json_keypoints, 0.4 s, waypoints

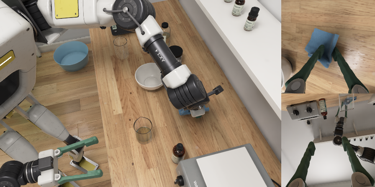R 513 6 191, 70 72 -2, -72 70 0, 90. L 679 411 34, -5 40 -92, 67 -67 -33, 25. Camera 792 -105 828, -36 48 -80, 85 53 -6
{"right": {"points": [429.3, -79.9, 193.2, 552.4, -32.1, 191.0, 473.4, 44.5, 190.9]}, "left": {"points": [684.7, 362.7, 143.4, 693.9, 395.8, 26.2, 663.7, 425.7, 41.0]}}

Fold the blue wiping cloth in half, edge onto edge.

{"right": {"points": [429.1, -79.1, 193.2, 552.3, -31.6, 190.8, 473.5, 45.3, 190.3]}, "left": {"points": [684.3, 359.8, 176.2, 698.7, 387.6, 56.6, 658.4, 427.6, 76.1]}}
